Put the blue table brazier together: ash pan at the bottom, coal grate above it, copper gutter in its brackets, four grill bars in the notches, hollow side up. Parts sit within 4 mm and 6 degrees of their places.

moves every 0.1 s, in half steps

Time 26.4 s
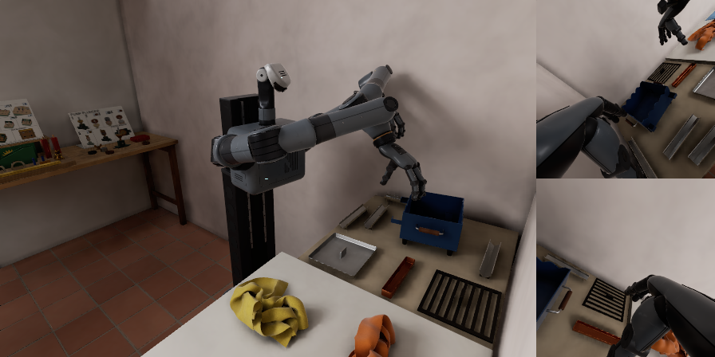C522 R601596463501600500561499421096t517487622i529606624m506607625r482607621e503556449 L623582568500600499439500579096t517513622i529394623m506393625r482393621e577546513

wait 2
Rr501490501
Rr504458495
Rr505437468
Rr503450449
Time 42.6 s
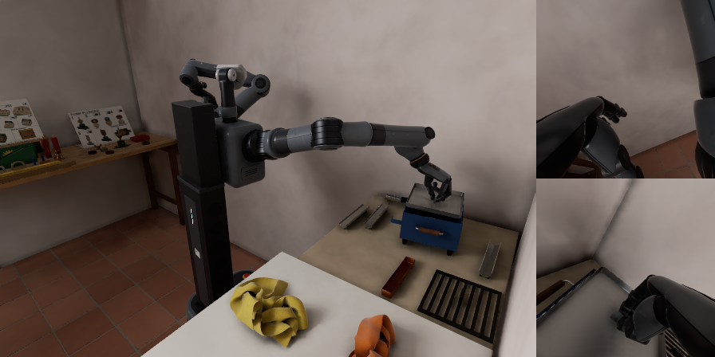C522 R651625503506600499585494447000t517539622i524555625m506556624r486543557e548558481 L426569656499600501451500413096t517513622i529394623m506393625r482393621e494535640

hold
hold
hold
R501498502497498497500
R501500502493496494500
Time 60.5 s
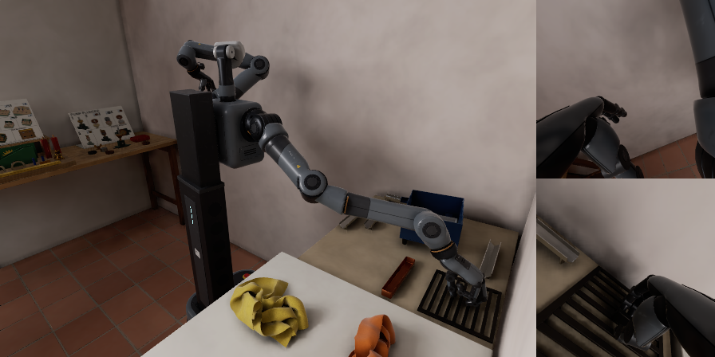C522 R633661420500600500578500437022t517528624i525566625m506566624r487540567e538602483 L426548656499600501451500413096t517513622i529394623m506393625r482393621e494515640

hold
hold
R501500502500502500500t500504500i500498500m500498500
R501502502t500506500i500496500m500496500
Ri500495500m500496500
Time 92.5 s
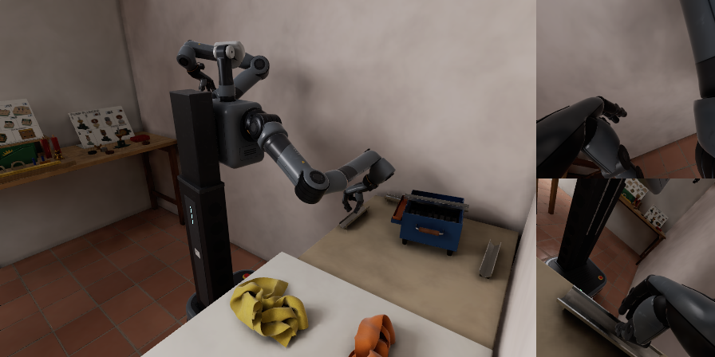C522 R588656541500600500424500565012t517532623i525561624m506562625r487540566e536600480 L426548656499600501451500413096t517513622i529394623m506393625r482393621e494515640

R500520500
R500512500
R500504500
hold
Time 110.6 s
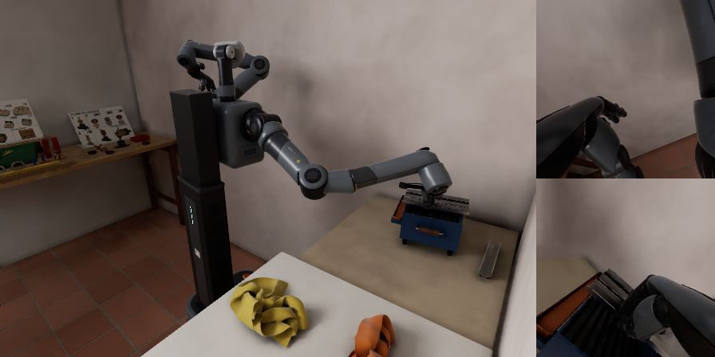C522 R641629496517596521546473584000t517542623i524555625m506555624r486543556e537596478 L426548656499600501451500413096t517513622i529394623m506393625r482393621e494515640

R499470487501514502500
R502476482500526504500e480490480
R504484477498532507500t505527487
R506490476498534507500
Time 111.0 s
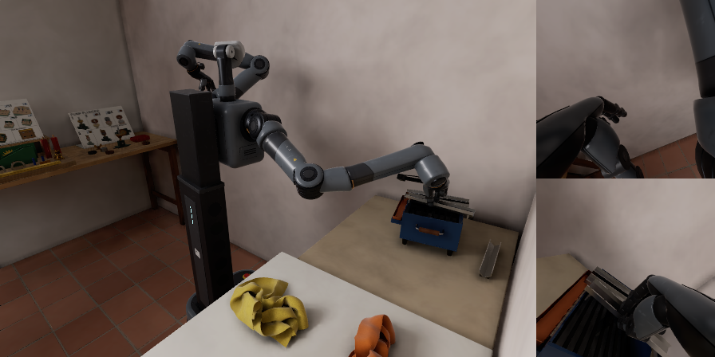C522 R641625492517597518560476576000t517541623i524555625m506555624r486543556e534594475 L426548656499600501451500413096t517513622i529394623m506393625r482393621e494514640

R507494474500534506500
R509494473500534506500
R509492469498534507500
R510492464499534509500
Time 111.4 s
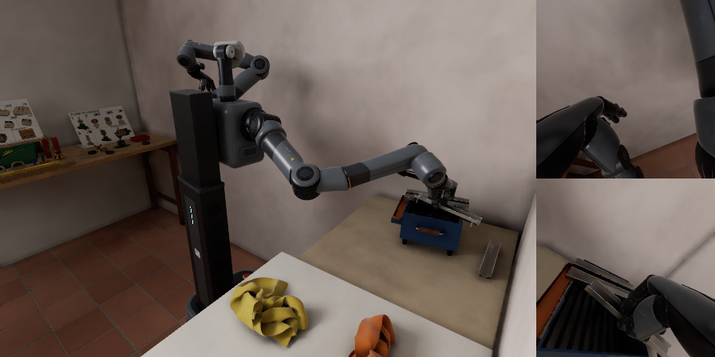C522 R644623485515598512581481556000t517541623i524555625m506554624r486543556e531593472 L426548656499600501451500413096t517513622i529394623m506393625r482393621e494515640

R510492460501534508500
R513492456501534508500
R513492456501534508500
R513492456503534507500
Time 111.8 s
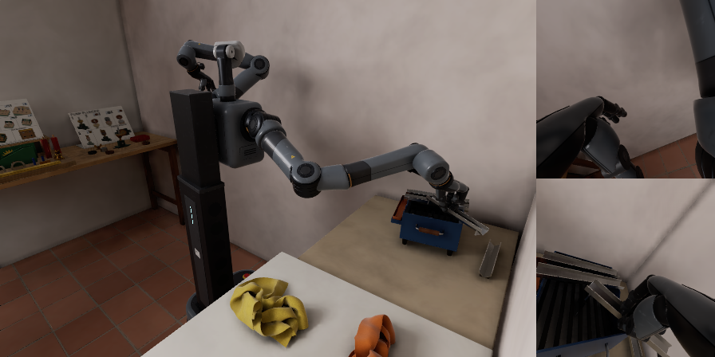C522 R646622476511599511593486533000t517541623i524555625m506554624r486543556e531590471 L426548656499600501451500413096t517513622i529394623m506393625r482393621e494515640

R511490457503534507500
R512488463502532506500
R507492478501520504500
hold
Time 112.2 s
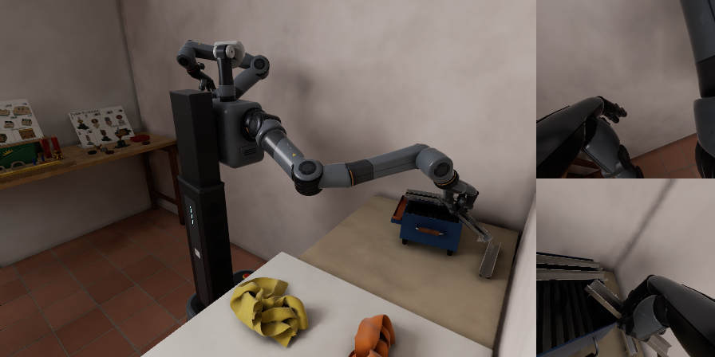C522 R648621469509599511598489515000t517541623i524555625m506554624r486543556e532589471 L426548656499600501451500413096t517513622i529394623m506393625r482393621e494515640

Rt504527486i498480490
hold
Rt503521491i499485493m500489494
Rt512526490i500499499m500491496r500499501
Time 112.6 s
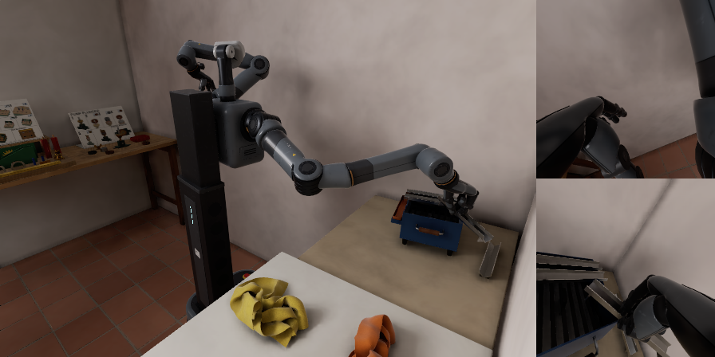C522 R648621469509599510598489515000t517541623i524555624m506554624r486543556e532589471 L426548656499600501451500413096t517513622i529394623m506393625r482393621e494515640

Rt529534483i503534502m500519506r501495517
Rt539542473i507569488m500558503r500513551
Rt531541466i508574473m500587483r496563559
Rt512532467i505549474m500574472r491606520
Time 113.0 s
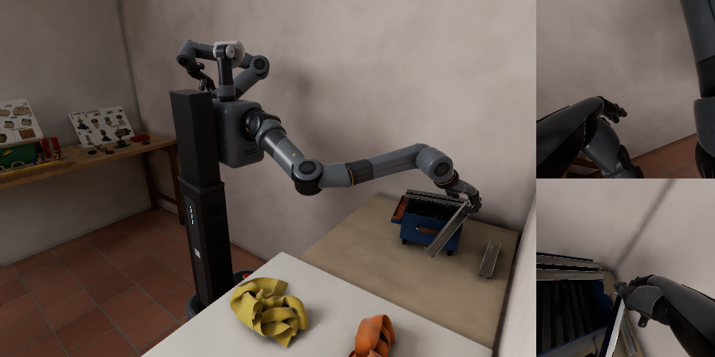C522 R648620469510599510598489515026t562586593i532630610m506627622r485577620e532588471 L426548656499600501451500413096t517513622i529394623m506393625r482393621e494515640

Rt501521477r492587489
Rt497509489m500509492r497533486
Rt498501499i500499501m500491508r500503497
Rt497492509i499491508m500450522r503472515
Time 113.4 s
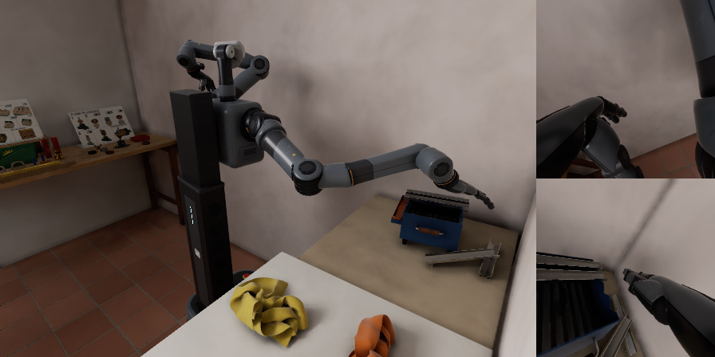C522 R648620469510599510598489515026t560600577i533639601m506646608r479636605e532588471 L426548656499600501451500413096t517513622i529394623m506393625r482393621e494515640

Rt490486515i497478517m500406500r507424507
Rt480481515m500407453r508406468
Rt480484509i498481511m500445443r505434444
R500500500t487491504i499489505r501478451
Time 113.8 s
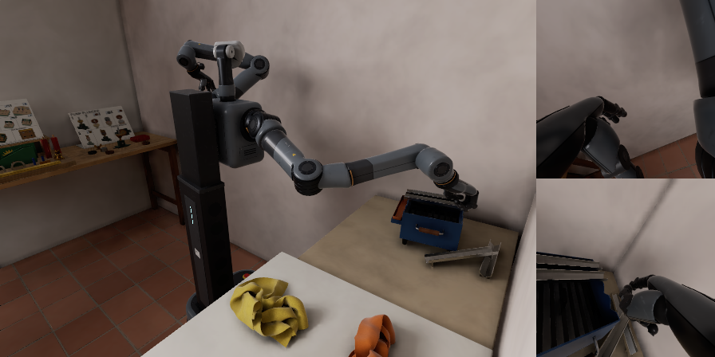C522 R648621469510599510598489515000t539580594i530614619m506539574r487537573e532588471 L426548656499600501451500413096t517513622i529394623m506393625r482393621e494515640

Rt495495502m500499490
Rt497498501m500500494r500501493
R501504497500502500500m500501495r500500497
R503526486501512502500t499500501
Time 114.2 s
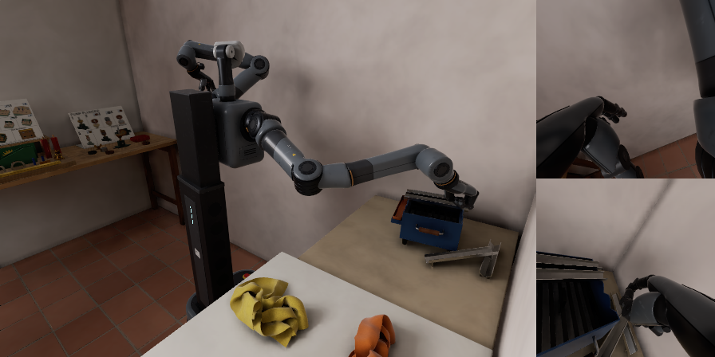C522 R648621469510599510598489514000t535577595i530610620m506540565r487538560e532589471 L426548656499600501451500413096t517513622i529394623m506393625r482393621e494515640

R507548474504526505500t500500499
R508560465505532507500t500500499
R509558462505534507500
R511556462507534506500
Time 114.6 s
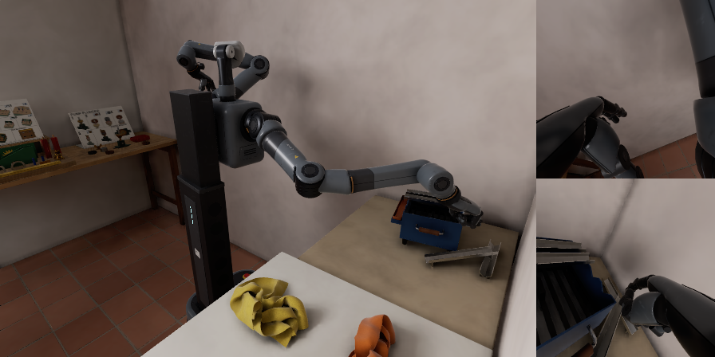C522 R650632462507599512600493493000t535577594i530610620m506540565r487537559e534592473 L426548656499600501451500413096t517513622i529394623m506393625r482393621e494515640

R512556463506534504500
R511556466506534504500
R509558469504534505500
R509560473503532503500
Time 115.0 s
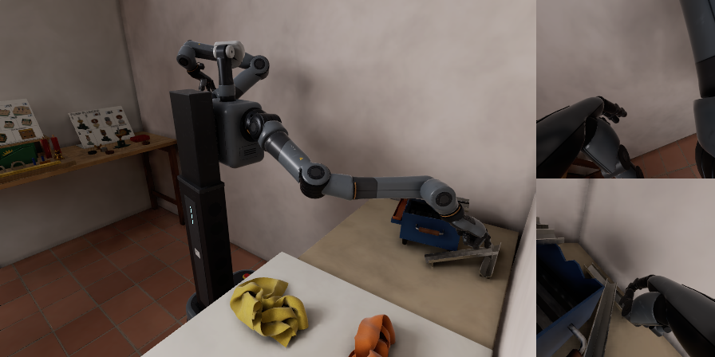C522 R652646454507599515594499465000t535577594i530610620m506540565r487537559e538595478 L426548656500600501451500413096t517513622i529394623m506393625r482393621e494514640

R509556477503528501500
R505536485503516501500
hold
hold
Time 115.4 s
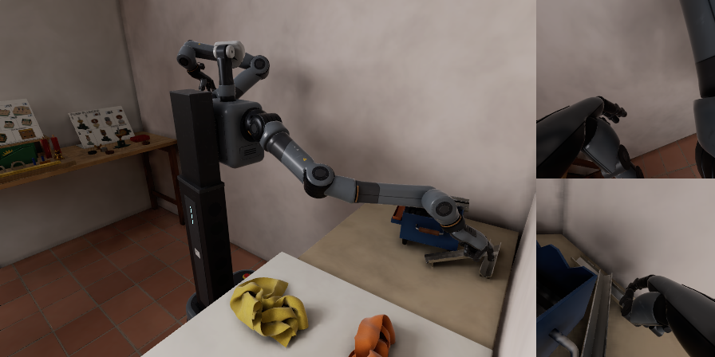C522 R653652452508598516590500456000t535577594i530610620m506540565r487537559e542596482 L426548656499600501451500413096t517513622i529394623m506393625r482393621e494514640

R498498501
R498502501
R497514499
R494526496498502501500
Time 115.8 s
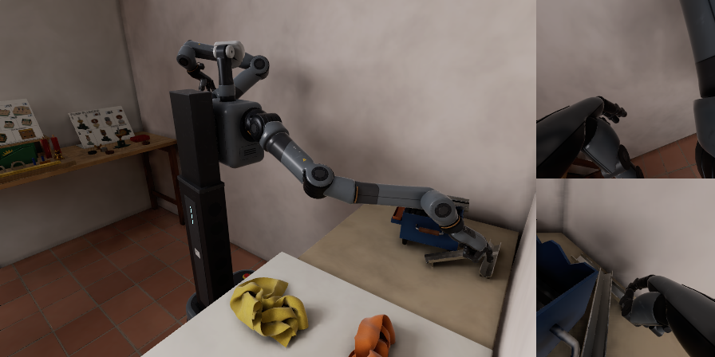C522 R653653452508598516590500456000t535577594i530610620m506540565r487537559e542597482 L426548656499600501451500413096t517513622i529394623m506393625r482393621e494515640

R495530498
R498530501
R501526502
R501522502
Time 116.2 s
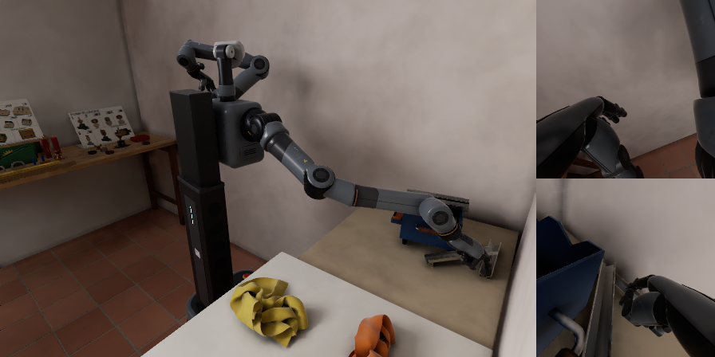C522 R652660451508599515590500456000t535577594i530610620m506540565r487537559e543599484 L426548656499600501451500413096t517513622i529394623m506393625r482393621e494515640

R501520502
R500518500
R493514494
R486512486501500502500
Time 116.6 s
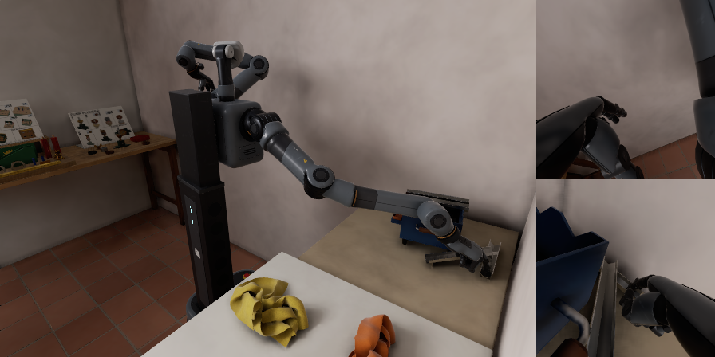C522 R652662451509599515590498456000t535577594i530611620m506540565r487537559e543599485 L425548657500600500451500413096t517513622i529394623m506393625r482393621e494514640

R482510481
R477508479e481498479
R472508477i500498501
R469508475
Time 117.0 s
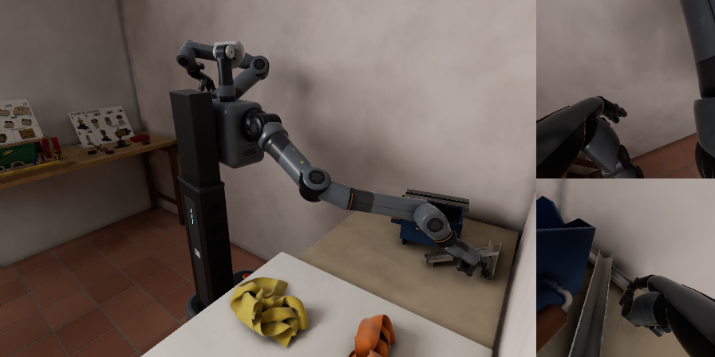C522 R648663448509598515590498456000t535577594i530613619m506540565r487537559e539600481 L426548656499600501451500413096t517513622i529394623m506393625r482393621e494515640

R467506474i500495502
R464506473
R461500470
R456498468i500501500
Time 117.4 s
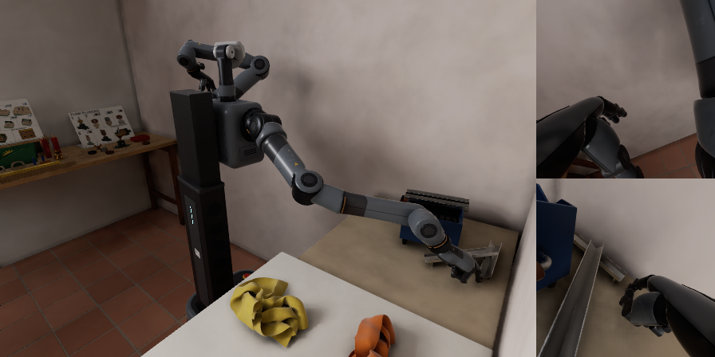C522 R639663441508599515590499456000t535577594i529609621m506540565r487537559e532600477 L426548656499600501451500413096t517513622i529394623m506393625r482393621e494515640

R448498464
R445500461
R438500455
R433500453
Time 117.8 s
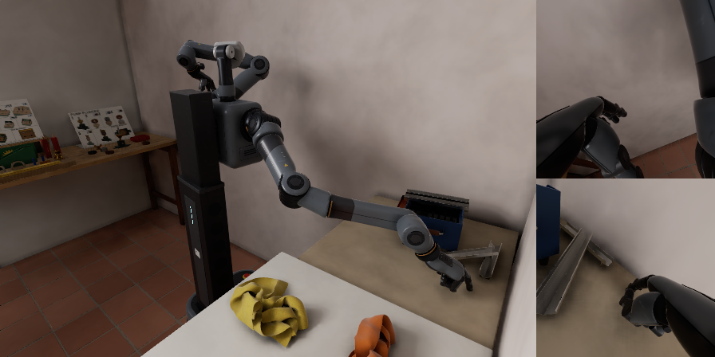C522 R627663432508599515590500456000t535577594i530610621m506540565r487537559e522600472 L426548656499600501451500413096t517513622i529394623m506393625r482393621e494515640

R435500454
R441500456
R450498459
R457500465
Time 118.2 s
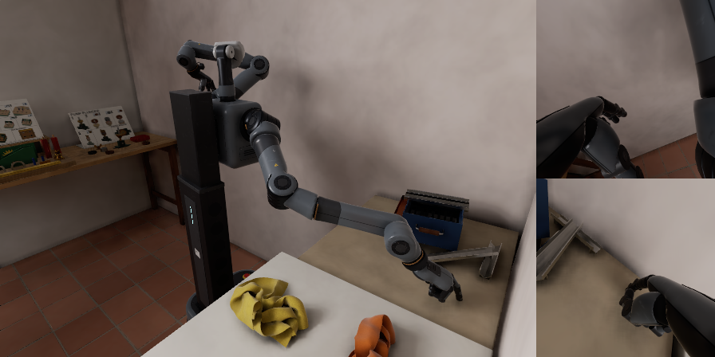C522 R614663423508599515590500456000t535577594i530610621m506540565r487537559e512598468 L426548656499600501451500413096t517513622i529394623m506393625r482393621e494515640

R464502469
R470500473
R474498478
R477500479
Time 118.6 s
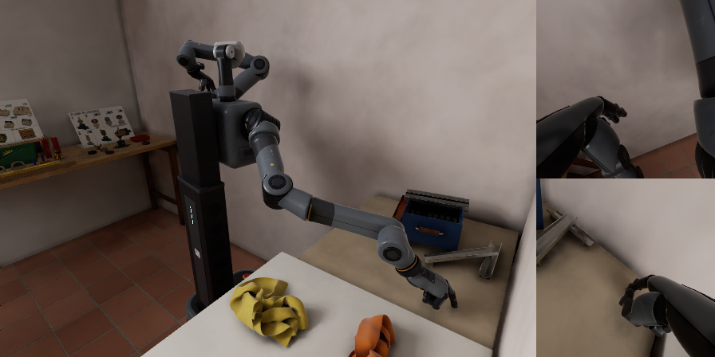C522 R609663418508599515590500456000t535577594i530610621m506540565r487537559e508597467 L426548656499600501451500413096t517513622i529394623m506393625r482393621e494515640

R480502482
R484500485
R490496491
R497490497
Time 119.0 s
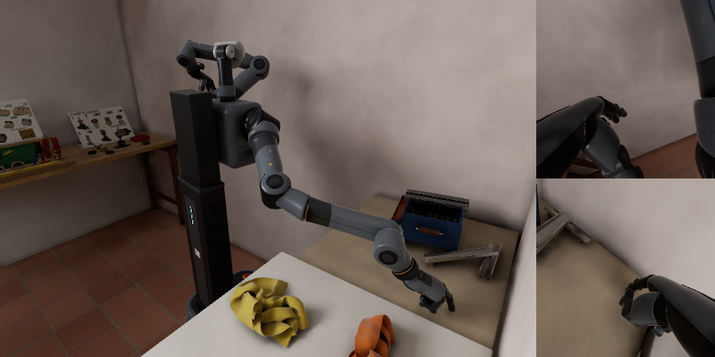C522 R605663415508599515590500456000t535577594i530610621m506540565r487537559e507597467 L426548656499600501451500413096t517513622i529394623m506393625r482393621e494515640

R500476500
R500466500
R501476502
R500490500
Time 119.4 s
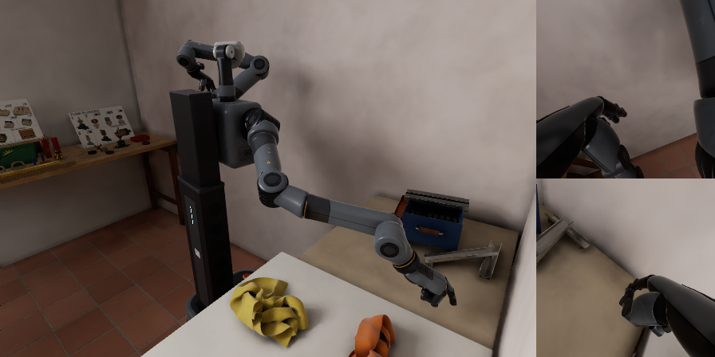C522 R605658415508599515590500456000t535577594i530610621m506540565r487537559e505595465 L426548656499600501451500413096t517513622i529394623m506393625r482393621e494515640

hold
hold
hold
hold
R500474500e489484494
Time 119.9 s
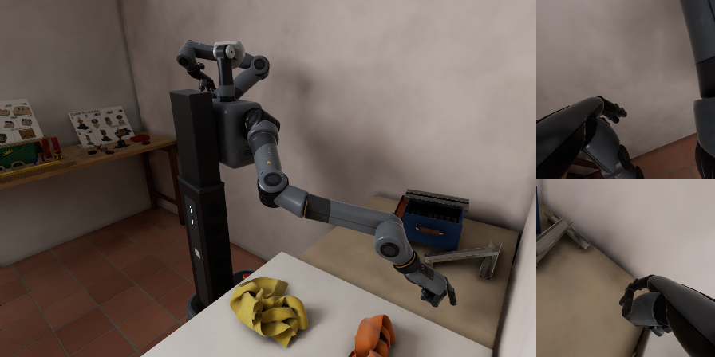C522 R605658415508599515590500456000t535577594i530610621m506540565r487537559e505595465 L426548656499600501451500413096t517513622i529394623m506393625r482393621e494515640

R502448506500498500500e486474486
R510448526497486503500
R521462550494474507500
R530476568492466507500
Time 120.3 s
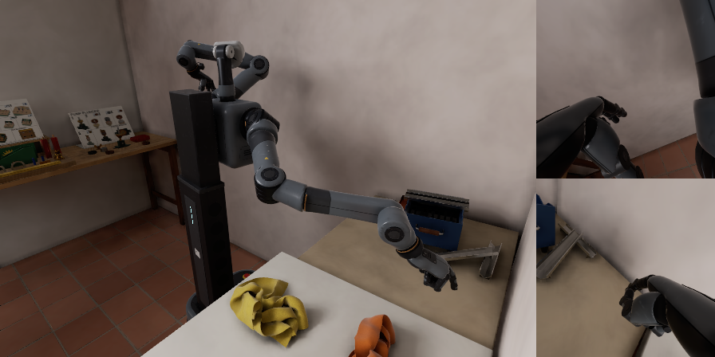C522 R608648420504599513594501465000t535577594i530610621m506540565r487537559e504590463 L426548656499600501451500413096t517513622i529394623m506393625r482393621e494515640

R532486578492464507500
R533488586492464507500
R534492594492464507500
R533500597491464505500
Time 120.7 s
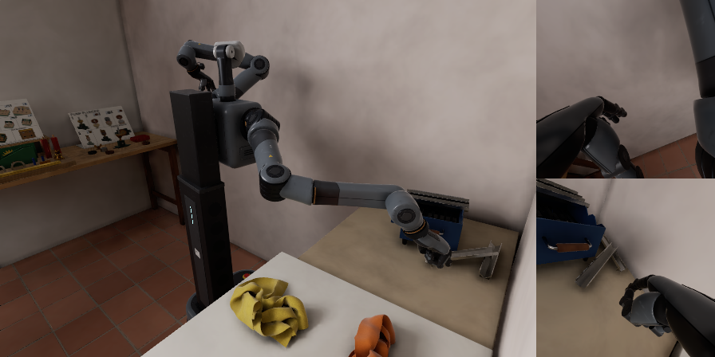C522 R615646438496600507599505491000t535577594i530610621m506540565r487537559e507588463 L426548656499600501451500413096t517513622i529394623m506393625r482393621e494515640

R527512594491464505500
R524524585493466503500e525498503
R520528569494472502500
R511520539496484501500
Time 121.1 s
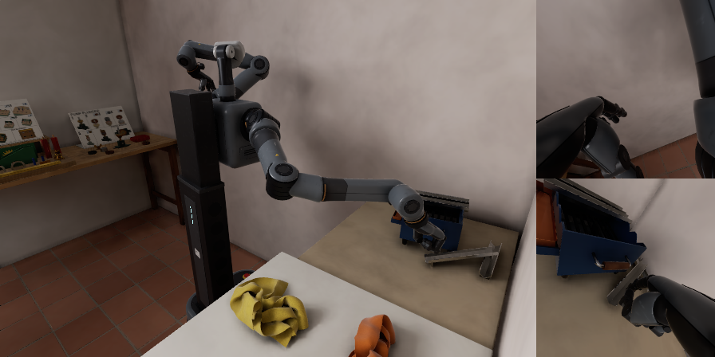C522 R620650456492600499599508514000t535577594i530610621m506540565r487537559e513588463 L426548656499600501451500413096t517513622i529394623m506393625r482393621e494515640

R503506514
hold
hold
hold
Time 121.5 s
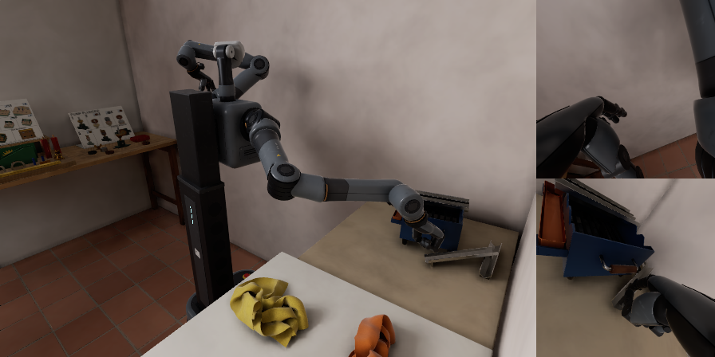C522 R620651458492600498598508517000t535577594i530610621m506540565r487537559e513588464 L426548656499600501451500413096t517513622i529394623m506393625r482393621e494515640

hold
hold
R502500499
hold
R500500500
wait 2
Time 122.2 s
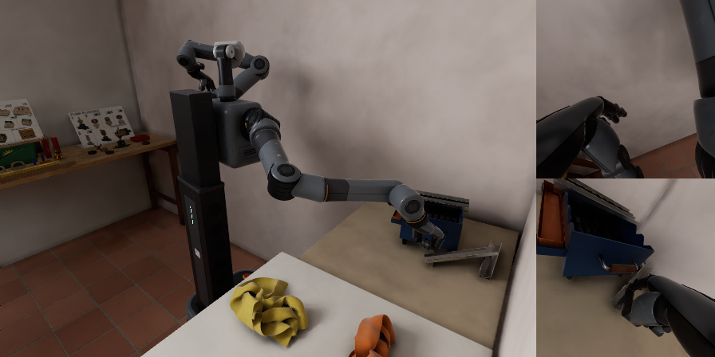C522 R621651457492600499598508517000t535577594i530610621m506540565r487537559e513588464 L426548656499600501451500413096t517513622i529394623m506393625r482393621e494515640

R500512496
R499526492
R500532494501500502500
R501530497
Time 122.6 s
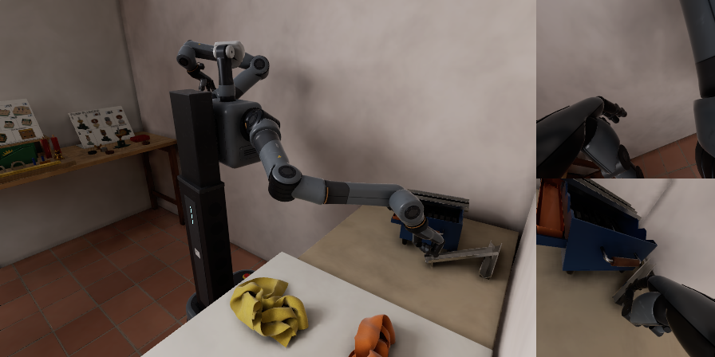C522 R620656456491600499598509517000t535577594i530610621m506540565r487537559e514590465 L426548656499600501451500413096t517513622i529394623m506393625r482393621e494515640

R500526500
R498520501
R498520501
R497522499
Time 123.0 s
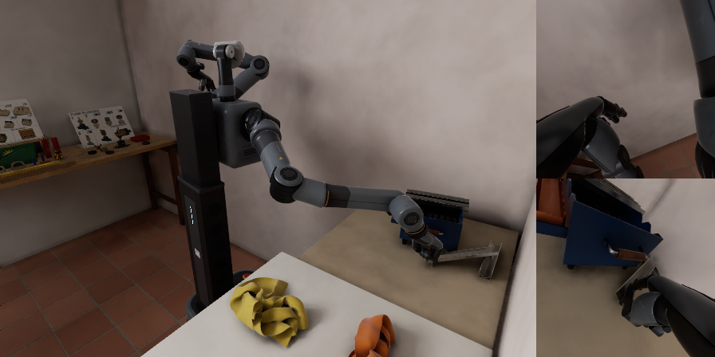C522 R621659456492600499598509517000t535577594i530610621m506540565r487537559e515592466 L426548656499600501451500413096t517513622i529394623m506393625r482393621e494515640

R499522492
R502522484
R504520477498500505500i500499500
R505518473
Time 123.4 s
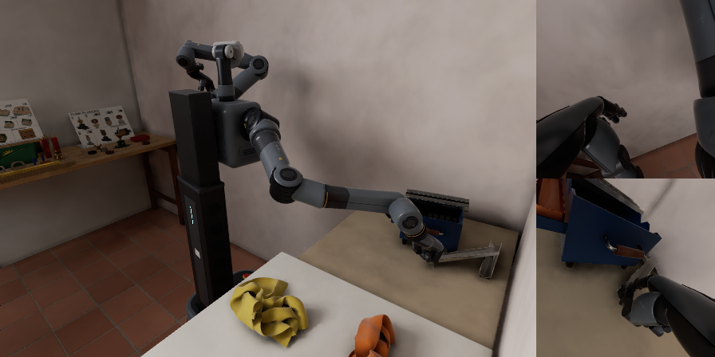C522 R621660455494600500598506518000t535577594i530613620m506540565r487537559e516593466 L425548657500600500451500413096t517513622i529394623m506393625r482393621e494515640

R503516469i500496501
R500516466
R499514464
R500514461
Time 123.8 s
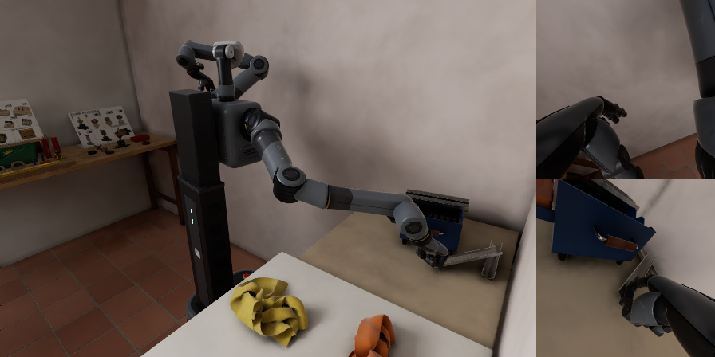C522 R622661449494600499598506519000t535577594i530617617m506540565r487537559e518593467 L425548657500600500451500413096t517513622i529394623m506393625r482393621e494515640

R499514458i499492503
R497514454i499491504 L505498496
R492514452i499490504
R487514449i499489505
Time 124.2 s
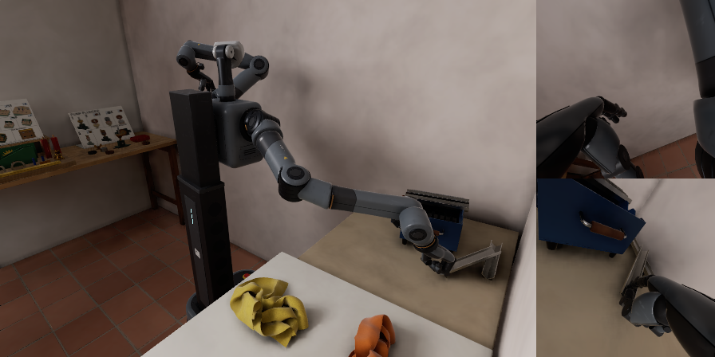C522 R622661441494600500598506519000t535577594i530617617m506540565r487537559e522592468 L425548656500600500451500413096t517513622i529394623m506393625r482393621e494515640

R482512447i499488505
R476512443i499486505
R467514442i498486505
R460514440i498485505
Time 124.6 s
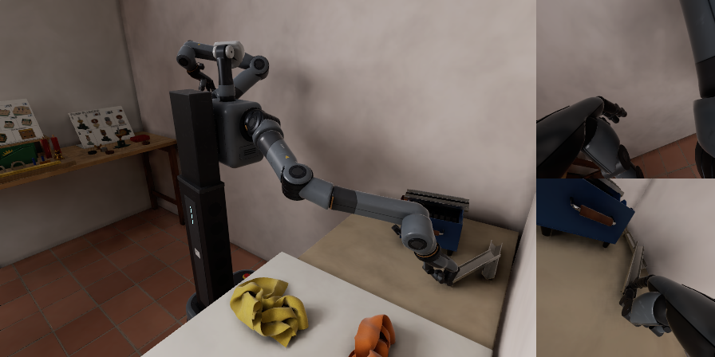C522 R619661432494600500598506519000t535577594i530615618m506540565r487537559e524591468 L425548657500600500451500413096t517513622i529394623m506393625r482393621e494515640

R456514440i499486505
R456512446i499486505
R462508457498502505500i500497502
R469498465i501507498
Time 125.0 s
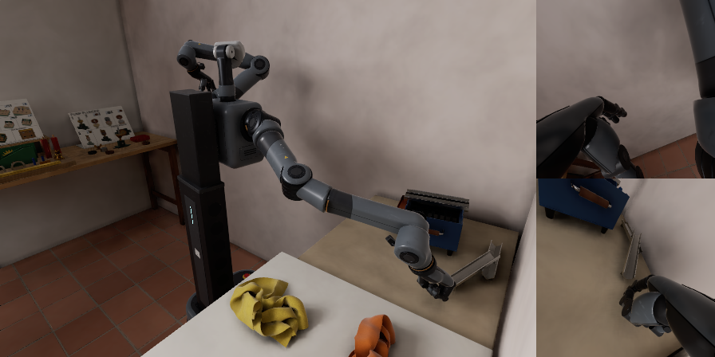C522 R609663420492600499598508517000t535577594i529601624m506540565r487537559e523590467 L426548656499600501451500413096t517513622i529394623m506393625r482393621e494515640

R470498473i501509497
R477498479 L496502501
R480500482
R485502484
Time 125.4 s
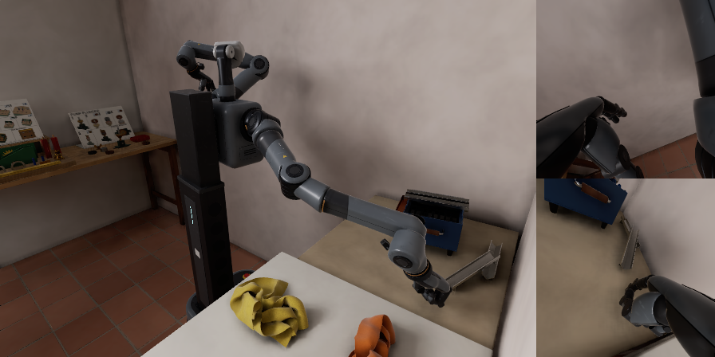C522 R603662415491600499598509517000t535577594i529609621m506540565r487537559e522589467 L426548656499600501451500413096t517513622i529394623m506393625r482393621e494514640

R489502489
R496498495 L501500502
hold
hold
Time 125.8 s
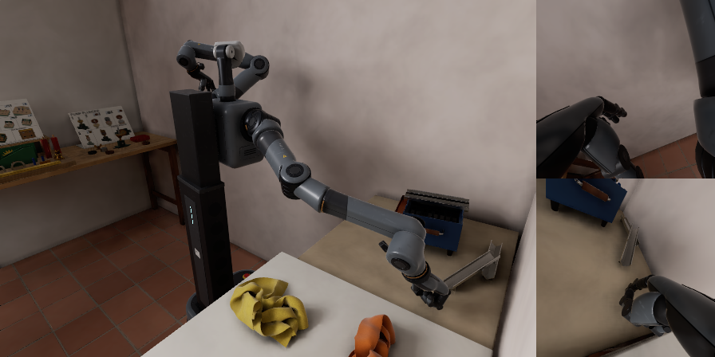C522 R602662413491600499598509517000t535577594i529610621m506540565r487537559e522589467 L426548656499600501451500413096t517513622i529394623m506393625r482393621e494514640

R500478500
R501458502500504500500
R507454508500516500500e459478477
R514462514501528497500 L498500501
